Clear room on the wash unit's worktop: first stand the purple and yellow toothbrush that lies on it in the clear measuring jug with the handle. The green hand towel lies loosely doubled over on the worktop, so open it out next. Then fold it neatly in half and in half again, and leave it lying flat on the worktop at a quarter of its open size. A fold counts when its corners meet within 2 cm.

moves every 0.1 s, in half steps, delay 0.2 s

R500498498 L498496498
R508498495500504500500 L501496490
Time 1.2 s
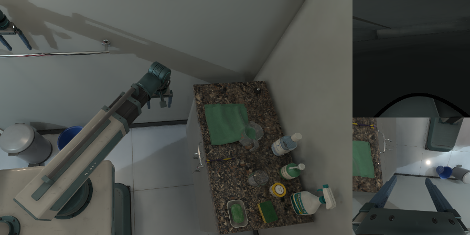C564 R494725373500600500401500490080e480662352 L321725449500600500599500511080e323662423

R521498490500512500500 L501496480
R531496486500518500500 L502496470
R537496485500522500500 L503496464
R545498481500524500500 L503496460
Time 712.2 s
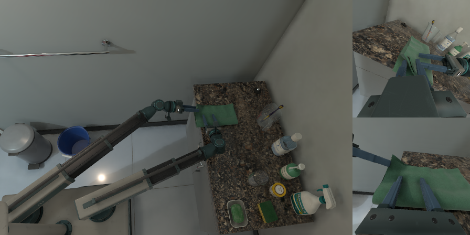C564 R567796400490539591599500511048e550771332 L551791407595531510526445421021e473771383

L498496500
L498496498500500500497
hold
L498496498500500500497
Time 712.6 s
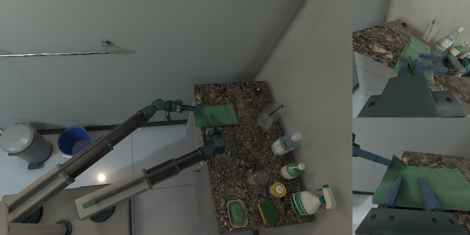C564 R567797400490539591599500511048e550771332 L551792408594531510527445421015e473771384

hold
L498496500500500500497
hold
L500496498502500500497
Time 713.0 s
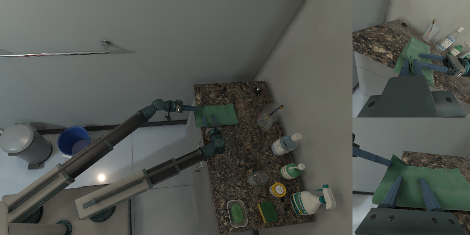C564 R567796400490539591599500511048e550771332 L551792407594531510527445421009e473771384

hold
L498496498500500500500
hold
hold
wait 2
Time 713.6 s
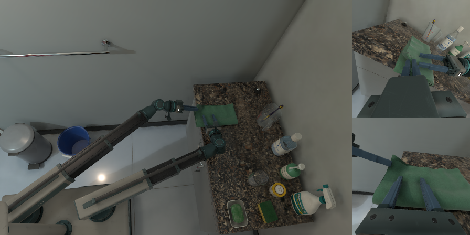C564 R567797400490539591599500511048e550771332 L551792407594531510527445421005e473771384

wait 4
L500496500500500500497
R500496498
R502496498 L500496498
R504496500 L502496498498500500500
R504496500
R504496500 L504496500
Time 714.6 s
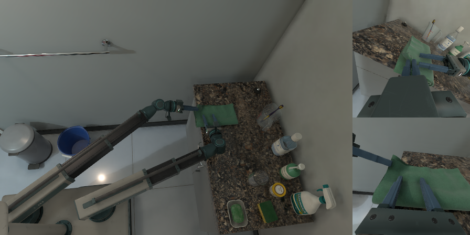C564 R567796400490539591599500511048e550771332 L551792407594531510527445421004e473771384

R506496498 L504496498498498500500
R508496499 L506496500
R508496499 L506496500498498500500
R510496499 L508496501496498500500
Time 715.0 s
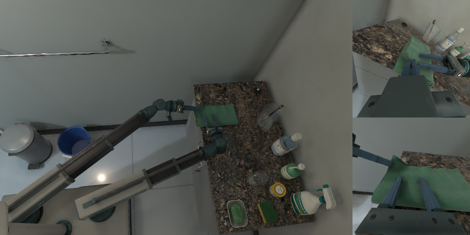C564 R568796400490539591599500511048e551771332 L553792407594531510527444422004e474771384

R510496499 L508496501
R510496499 L508496501496500500500
R510496499 L508496499496498500500
R512496499 L510496501496498500500
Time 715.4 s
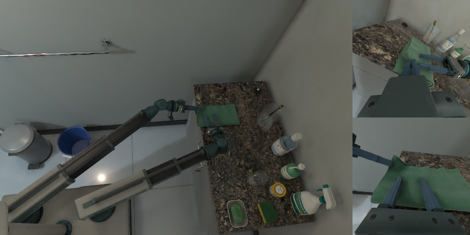C564 R570796400490539591599500511048e553771333 L555792408594531510528442423004e476771385

R514496499 L510494501494498500500
R514496499 L510496501494498500500
R514496499 L510496501494498500500
R514496499 L512496501494498500500
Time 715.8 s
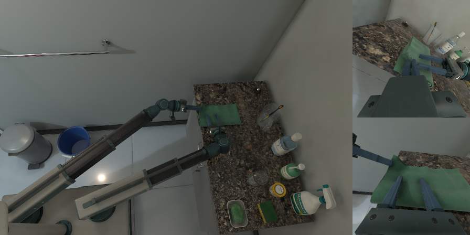C564 R573797401490539591599500511048e556771333 L557792408594531510528439426004e478771385

R514496499 L512494501494498500500
R512494499 L510494501494498500500
R512494501 L510494499494498500500
R512496501 L510496499
